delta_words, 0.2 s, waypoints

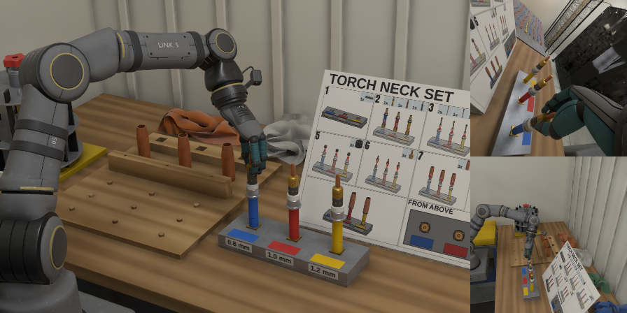R 0 637 1236, 0 100 0, 44 0 -90, 15, tips 13 24 104, 18 52 105, 3 51 105. Base. Camera 792, -2 45 89, 100 5 0

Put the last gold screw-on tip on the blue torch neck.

R left 2 away 2 ccw 41 open 6t500496500i500504500m500504500 B501501500
